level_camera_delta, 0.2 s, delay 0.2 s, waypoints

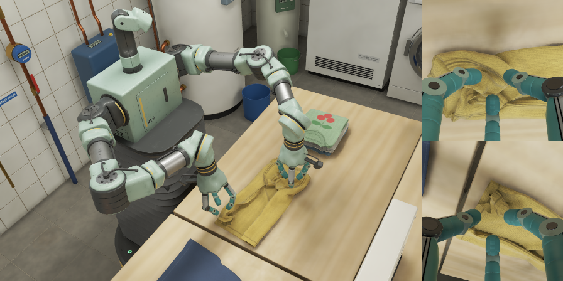R -67 1020 857, 17 98 -12, 64 -2 77, 31, tips 0 -24 146, 20 12 147, -20 12 147. L 169 1017 954, 0 100 1, -22 1 -98, 31, tips 0 23 146, 20 -12 147, -20 -12 147. Base. Camera 1900, -6 65 75, 100 9 0

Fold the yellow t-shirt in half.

R515499508500495500501t500500500i500500500m500500500 L500500501500500500499t500500500i500500499m500500500 B499504479
